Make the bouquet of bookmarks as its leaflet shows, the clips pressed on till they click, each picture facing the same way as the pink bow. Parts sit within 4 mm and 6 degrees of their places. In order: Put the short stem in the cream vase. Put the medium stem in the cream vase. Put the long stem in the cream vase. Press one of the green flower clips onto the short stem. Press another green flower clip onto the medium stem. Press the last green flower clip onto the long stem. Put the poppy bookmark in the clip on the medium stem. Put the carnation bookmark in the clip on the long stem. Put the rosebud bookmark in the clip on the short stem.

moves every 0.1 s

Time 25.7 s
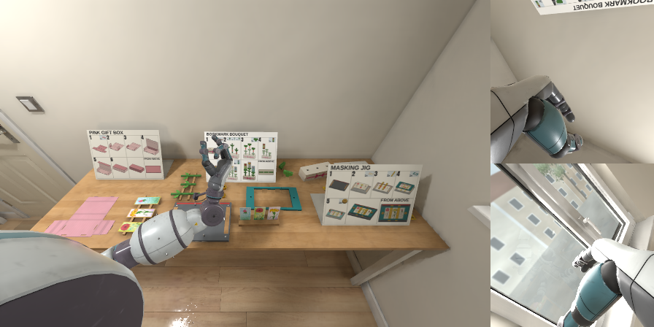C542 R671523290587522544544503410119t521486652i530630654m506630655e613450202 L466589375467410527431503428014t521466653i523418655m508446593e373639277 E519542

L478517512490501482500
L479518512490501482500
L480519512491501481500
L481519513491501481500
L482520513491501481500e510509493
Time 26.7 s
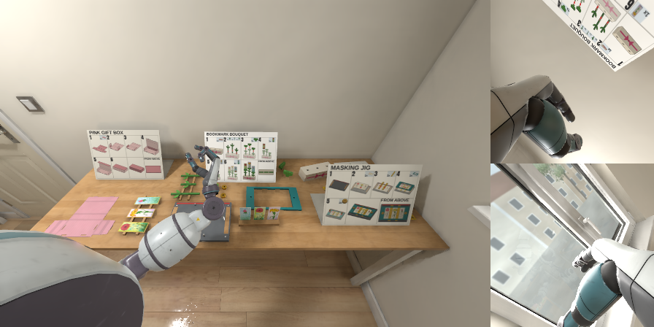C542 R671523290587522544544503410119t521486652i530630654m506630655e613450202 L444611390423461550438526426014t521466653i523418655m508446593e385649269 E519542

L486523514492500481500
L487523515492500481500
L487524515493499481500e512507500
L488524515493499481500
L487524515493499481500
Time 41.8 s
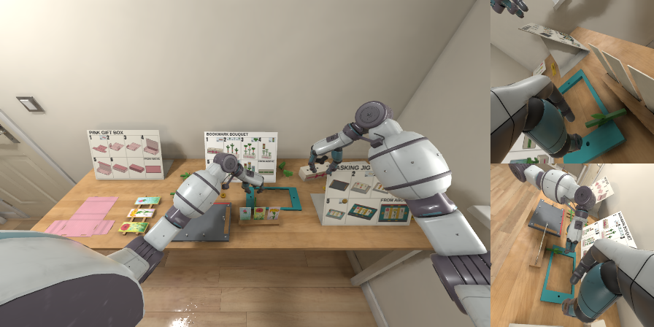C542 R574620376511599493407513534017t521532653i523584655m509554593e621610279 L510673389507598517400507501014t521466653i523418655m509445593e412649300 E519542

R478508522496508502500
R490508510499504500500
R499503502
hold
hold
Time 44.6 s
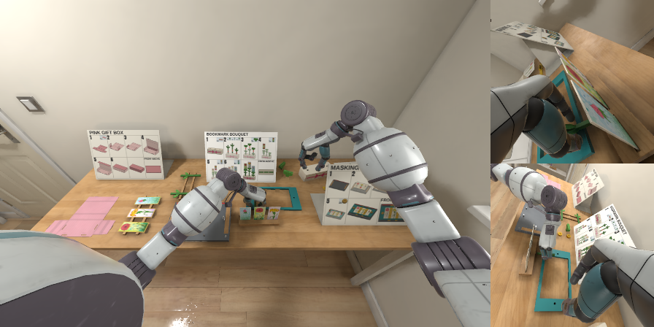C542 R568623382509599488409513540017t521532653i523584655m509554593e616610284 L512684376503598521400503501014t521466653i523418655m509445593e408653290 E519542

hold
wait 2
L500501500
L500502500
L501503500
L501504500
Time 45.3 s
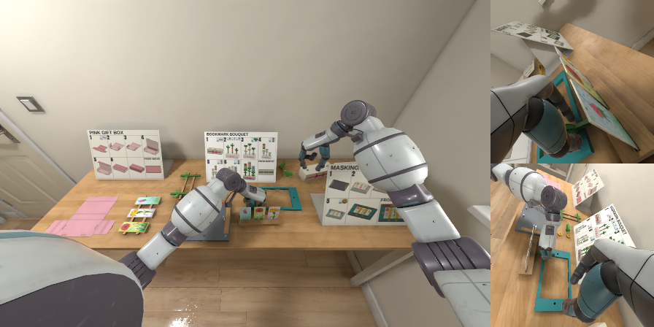C542 R568623382509599488409513540017t521532653i523584655m509554593e616610284 L512684376503598521400503501014t521466653i523418655m509445593e409653290 E519542

L500500500
hold
Lt501500500
hold
hold
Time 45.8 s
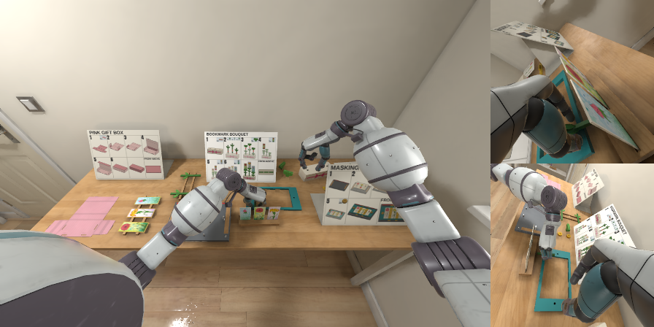C542 R568623382509599488409513540017t521532653i523584655m509554593e616610284 L512684376503598521400503501014t521466653i523418655m509445593e408653290 E519542

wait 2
Lt500498500i500501500
Lt500495500i500504500
Lt500495500
Lt500495500i500504500
Lt500495500i500504500
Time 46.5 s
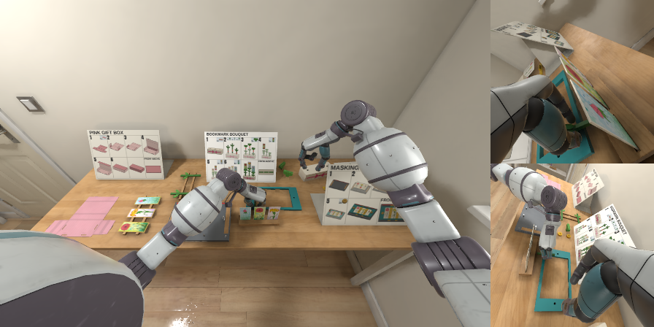C542 R568623382509599488409513540017t521532653i523584655m509554593e616610284 L512684376503598521400503501007t521461653i523422655m509445593e408653290 E519542

Lt500496500i501504500
Lt500495500i501504500
Lt500495500i501504500
Lt500495500i500504500
Lt500495500i500504500
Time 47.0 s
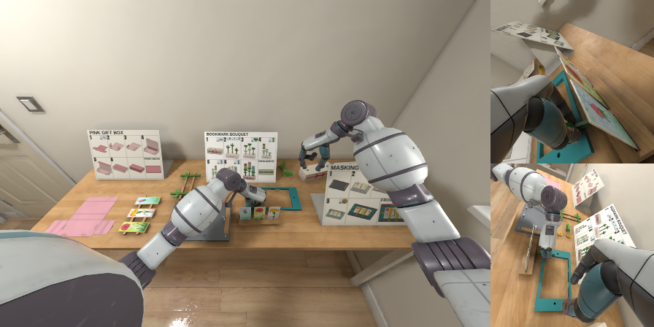C542 R568623382509599488409513540017t521532653i523584655m509554593e616610284 L512684376503598521400503501000t521454654i524428655m509445593e408653290 E519542

Lt500499500i500501500
L500500500t501495498i501505498m500500499
Lt501490496i502510496m500501496
Lt501486495i502513495
L500499500m500500496
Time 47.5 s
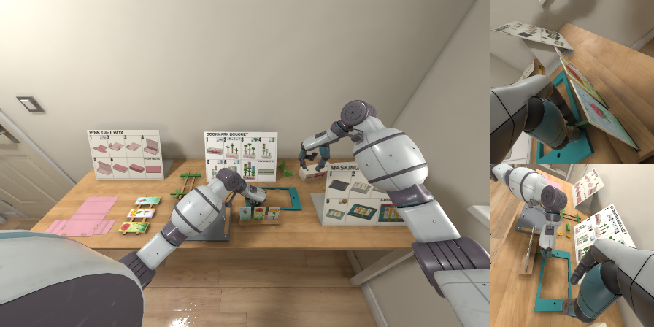C542 R568623382509599488409513540017t521532653i523584655m509554593e616610284 L512684376503598521400503501000t521452653i524429654m509446589e408653289 E519542

L500496500m500500496
L500492500m500500496
L500486500m500500496
L500482500
L500479500m500500496
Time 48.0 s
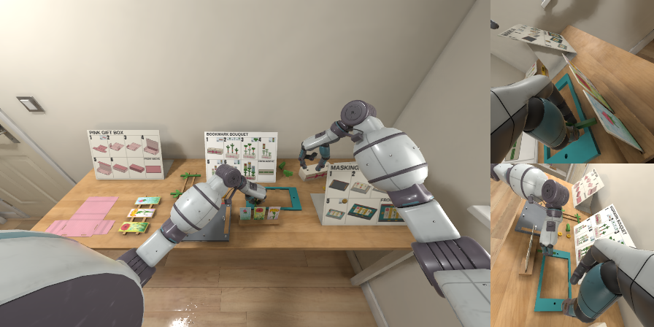C542 R568623382509599488409513540017t521532653i523584655m509554593e616610284 L512678376503598521400503501000t521452653i524429654m509446584e408652291 E519542

L500479500
L500486500t502487496m500500496
hold
L500500500m500499498
hold
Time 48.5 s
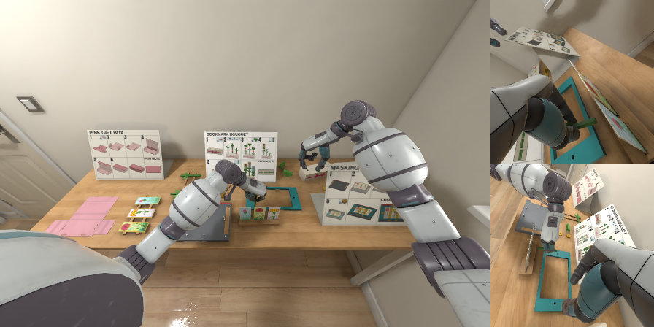C542 R568623382509599488409513540017t521532653i523584655m509554593e616610284 L512673376503598521400503501000t521452653i524429654m509445579e408651293 E519542

L500496500501501499500
R499498501 L500479499505502498500
R498497502500501501500 L500461498511503496500e492498499
L503452497515504495500e492498497
L509456495516505494500e495500496
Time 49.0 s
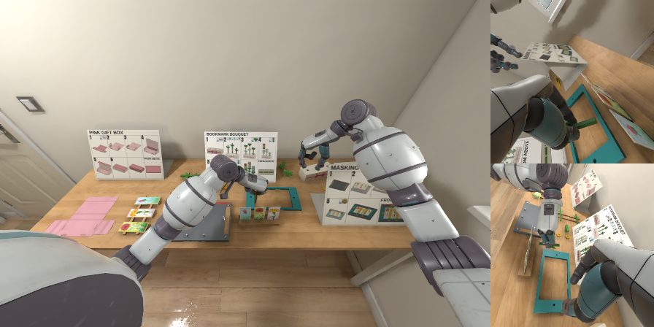C542 R568622383508599488410512541017t521532653i523584655m509554593e616610285 L513656375510592537401508507000t521452653i524429654m509445579e405650293 E519542

L523465495517505494500
L537478493517505494500
L546489493517506493500
L549494493518506493500e524514487
L549499493518505493500e526515484
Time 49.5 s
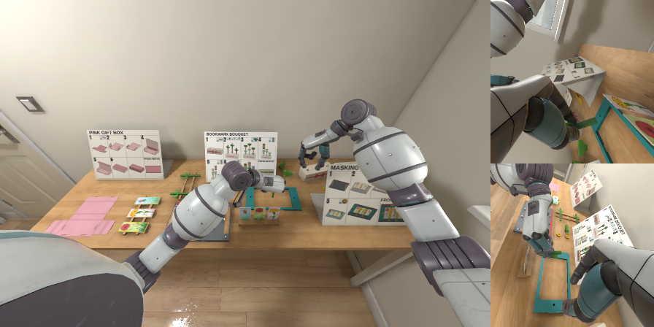C542 R568622382508599488410512541017t521532653i523584655m509554593e616610285 L534646373525575561403516520000t521452653i524429654m509445579e412654290 E519542

L549501492518505493500e524513484
L549502493518506493500e522511486
L549501494518506494500
L547496497516505494500
L543489499514504495500
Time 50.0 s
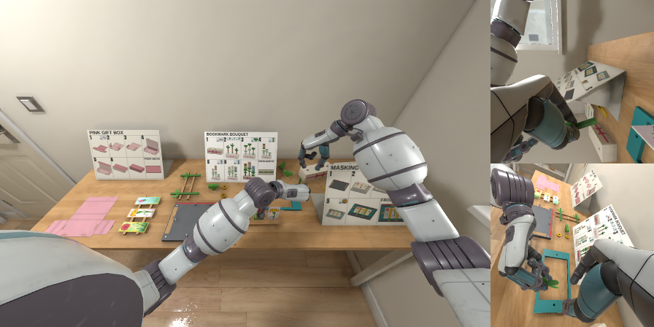C542 R568622383508599488410512541017t521532653i523584655m509554593e616610285 L560644372538551578408518534000t521452653i524429654m509445579e425659285 E519542

L527491500509503496500
hold
hold
L499500500500500500500
hold
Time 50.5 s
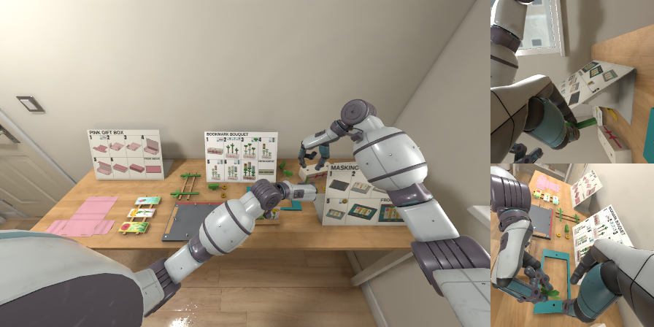C542 R568622383508599488410512541017t521532653i523584655m509554593e616610285 L564642372540545579408518536000t521452653i524429654m509445579e429660286 E519542

hold
hold
hold
hold
R500499500
hold
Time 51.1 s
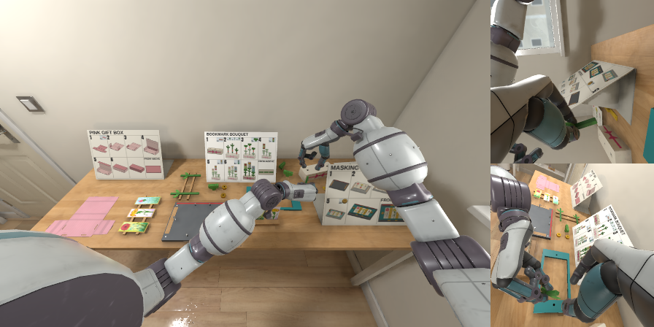C542 R568622383508599488410512541017t521532653i523584655m509554593e616610285 L564642372540546579408518536000t521452653i524429654m509445579e429660286 E519542

hold
hold
R496508492502499499500
R492515485504498499500
R494519486503498499500
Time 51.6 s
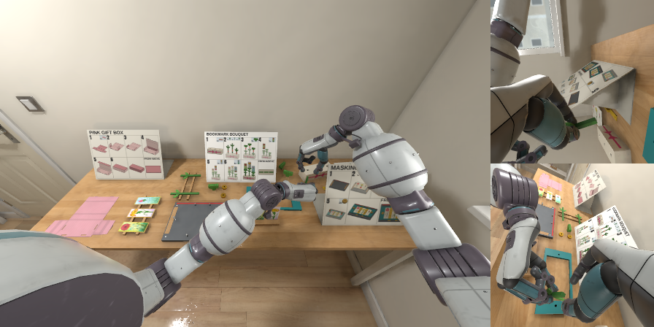C542 R566625380509599491409512540017t521532653i523584655m509554593e617613281 L564642371540546579408518536000t521452653i524429654m509445579e429660286 E519542

R499516493
R500514498
R499513499
R500510499
R500507499501500500500
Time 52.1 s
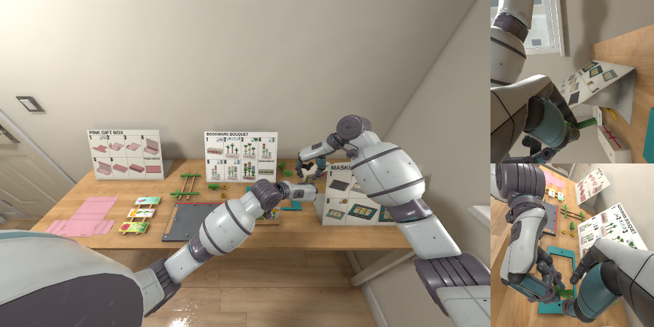C542 R566633377510599492409512539017t521532653i523584655m509554593e617616277 L564642372540546579408518536000t521452653i524429654m509445579e429660286 E519542

R500504499
hold
hold
Rt500505500i500498500
Rt500506500i500496500
Rt500506500
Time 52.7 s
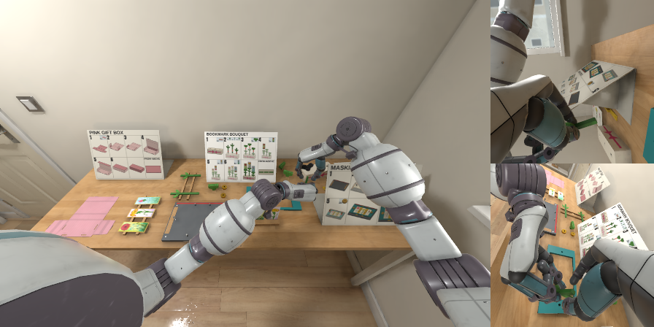C542 R566633377510599493409512540015t521534653i523584655m509554593e617617277 L564642372540546579408518536000t521452653i524429654m509445579e429660286 E519542

Rt500505500i500496500
Rt500504500i500496500
Rt500504500i500496500
Rt500504500i501496500
Rt500504500i501496500
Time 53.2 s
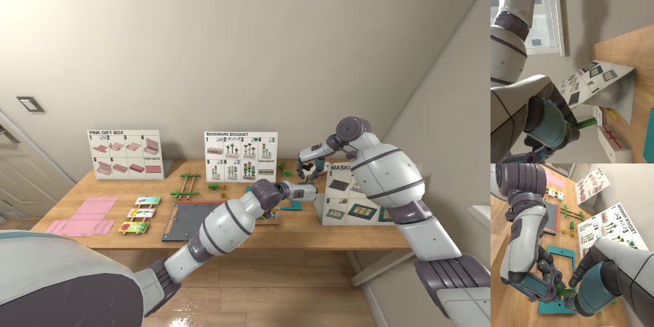C542 R566633377510599493409512540004t522541653i523577655m509554593e617617277 L564642372540546579408518536000t521452653i524429654m509445579e429660286 E519542

Rt500505500i501496500
Rt500505500i500496500
Rt500505500i500496500
Rt500499499i500496500
Rt500504498i500497499
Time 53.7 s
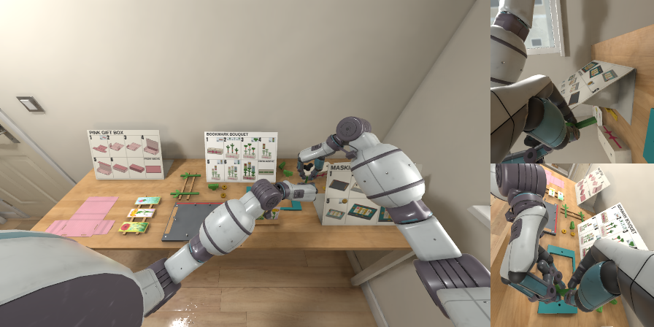C542 R566633377510599493409512540000t521547654i524572655m509554593e617617277 L564642372540546579408518536000t521452653i524429654m509445579e429660286 E519542

Rt501509497i501493497m500500497
Rt501516495i502489495m500499496
Ri502488496m500500496
Rt501513496m500500496
Rm500500496 Lt501494498i501506498
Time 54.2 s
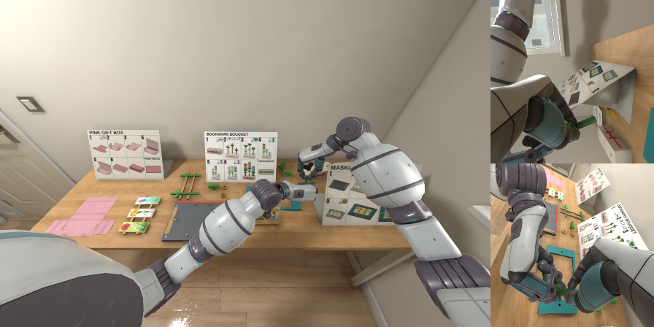C542 R566633377510599493409512540000t521548653i524572655m509554588e617617277 L564642372540546579408518536000t522452653i524429654m509445579e429660286 E519542

Rm500500496 Lt499500500i500501500
Rm500500496 Lt500501500i500499500
hold
Ri502487495m500500496 Lt500501500
Lt500501500i500499500
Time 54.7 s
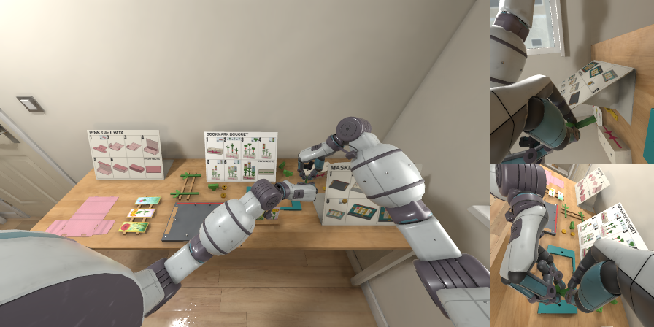C542 R566633377510599493409512540000t521549653i524572655m509555582e617617277 L564642372540546579408518536000t521454653i524427655m509445579e429660286 E519542

Lt500506500i499495500m500500501
Rt502512496m500501498 Lt500510500i498490500m500503504
Lt500513500i498487500m500501509
Lt500510500i499491500m500501507
Li499497500
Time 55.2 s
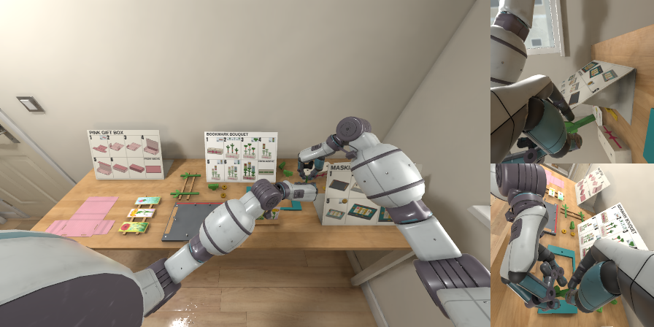C542 R566633377510599493409512540000t521549653i524571654m509556579e617617277 L564642372540546579408518536016t521467653i522414655m509447586e429660286 E519542

Li500501500m500500503
R501497501 L498500498
R503493504500502500500 L493501494499499499500m500500503
R506485509500504500500 L486501489498498499500m500500503
R510477513500505499500 L479502483497498498500e487506475
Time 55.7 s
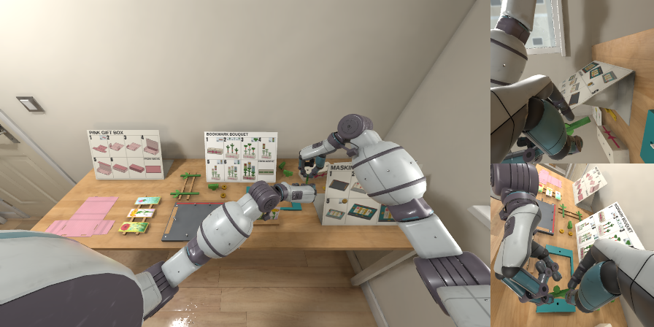C542 R567630379510599492410512542000t521549653i524571654m509556579e617615278 L561642369539546579408519534018t521469653i522415655m509447590e426660283 E519542

R517472520501508499500 L470503486495496496500m500499502e482506470
R525474527501512499500 L459505497490492494500m500499502
R531479533502515499500 L453505509487489492500
R535483537502516498500 L452505516487488491500e483502474
R537490538502516497500 L452506519487488492500e486501476
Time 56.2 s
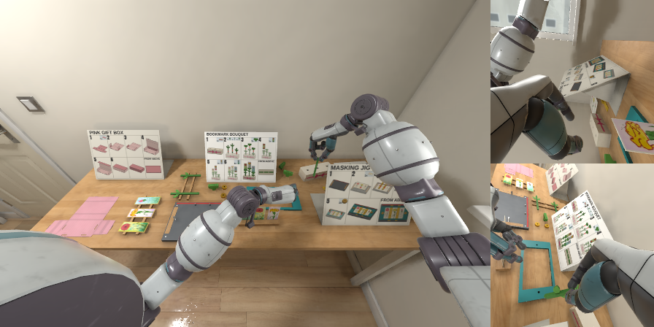C542 R581618394510599492422513561000t521549653i524571654m509556579e618605286 L540645369534556575408535516018t521469653i522415655m509446593e416662269 E519542

R537493538503515497500 L452506520487488492500e488500480
R536496538503515496500 L452504520487488492500e490500483
R536500538503516496500 L453506520486488492500e492500485
R536504538504516496500 L453505522487488491500e494500487
R537507538504515495500 L453505523487488491500e495500490
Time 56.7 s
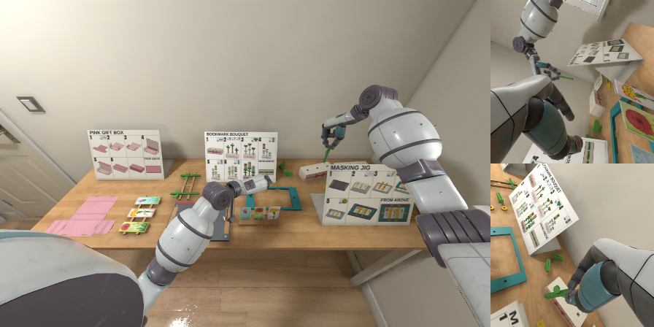C542 R598617412512599491440514579000t521549653i524571654m509556579e616595295 L518648378530568567413548490018t521469653i522415655m509446593e410662261 E519542

R535517536504515494500 L453507521486489492500e496500491
R533523534504515494500 L453505522487489492500e497500494
R529528531505515494500 L453504522487488492500
R525539527505514493500 L452507521487488492500
R522542525506514492500 L453505522487488492500e499500501
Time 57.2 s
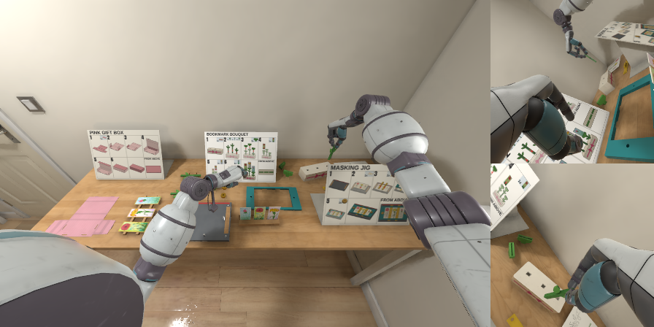C542 R616628430517598492465514593000t521549653i524571654m509556579e610590302 L492651390529579554426555460018t521469653i522415655m509446593e407661258 E519542

R520542523506514492500 L452504522487488492500e501500504
R517547518505512493500 L452506521486488492500e500499506
R512551513504509494500 L452507521486488492500e498498508
R507540508503506495500 L453505523487488492500e497497511
R502521503502503497500 L452505522487488492500e497497513
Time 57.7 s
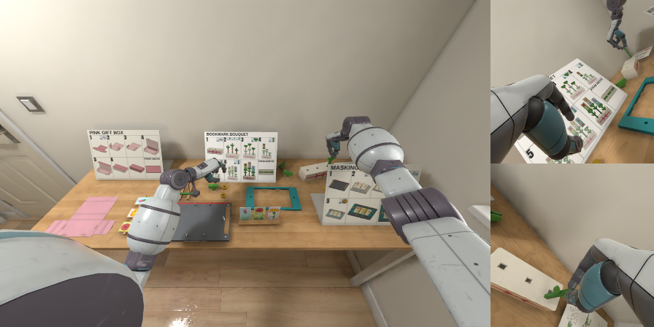C542 R625653439526596493488510599000t521549653i524571654m509556579e601593306 L465655402532586539448550431018t521469653i522415655m509446593e406660262 E519542

L452505521487489492500e496496515
L452505521487489492500e495495517
L452505522487488492500e494494519
L452507522486488492500e493493519
L452507522486488492500e492491521
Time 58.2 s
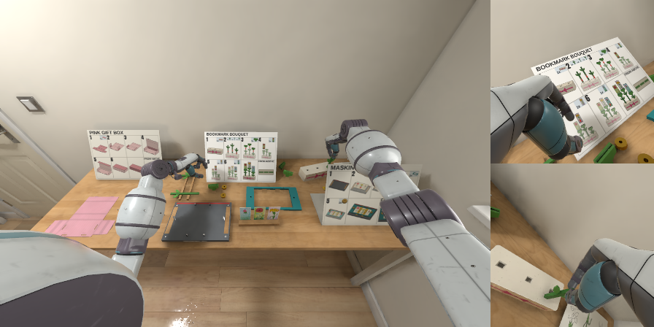C542 R625654439528596494488509599000t521549653i524571654m509556579e601594305 L440658413540588524472537412018t521469653i522415655m509446593e403657271 E519542

L451506522487488492500e491490523
Rt504512496 L451506521487489493500e490489523
L452508520487489493500
L452506522487488492500
L452509522486488492500
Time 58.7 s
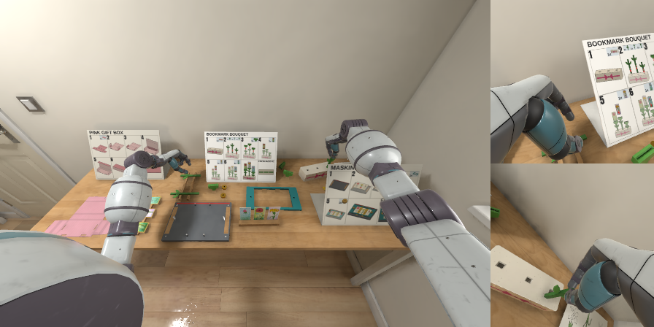C542 R625654439528596495488509599000t522549653i524571654m509556579e601594305 L414662424551586511495516401018t521469653i522415655m509446593e397651284 E519542

L454514520487489493500
L458519518489490494500
L470518512492493496500
L486509506
hold
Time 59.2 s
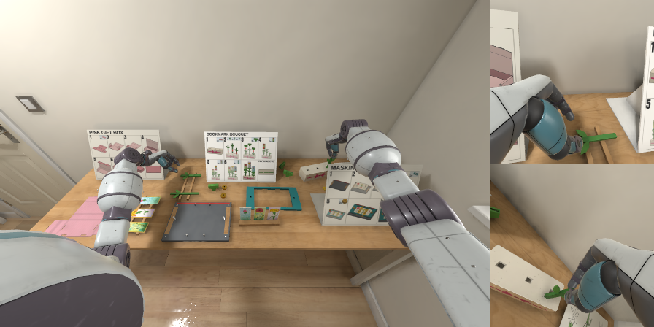C542 R625654439528596494488509599000t522549653i524571654m509556579e601594305 L397669431559581504509498400018t521469653i522415655m509446593e393644294 E519542

hold
L501500500500499501500
hold
L500500500500500500500
hold
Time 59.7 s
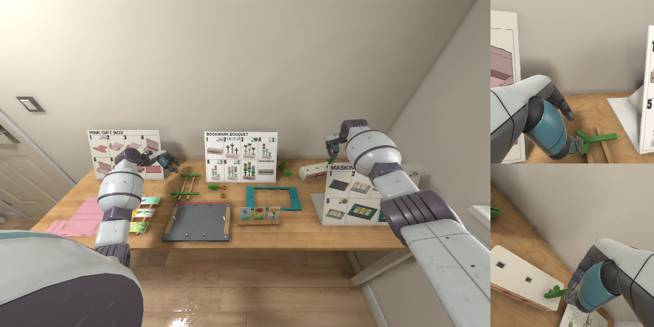C542 R625654439528596494488509599000t522549653i524571654m509556579e601594305 L397669431558582504510498401018t521469653i522415655m509446593e393644294 E519542

hold
Re505495499 L500500500
Re509490499
Re510488499
Re510488499
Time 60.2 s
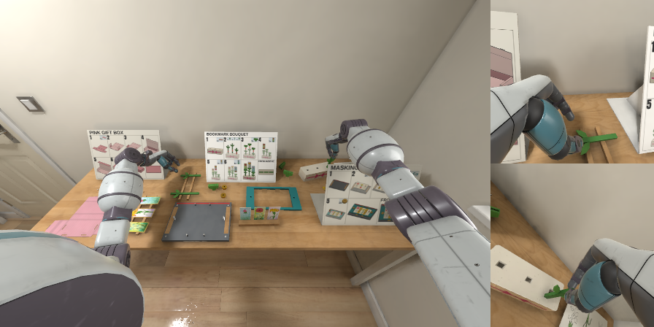C542 R625654439528596494488509599000t522549653i524571654m509556579e604591305 L397669431558582505510498401018t521469653i522415655m509446593e393644294 E519542

Re510487499
R501500500e509487500
Re508486500
Re507486500
Re507486500
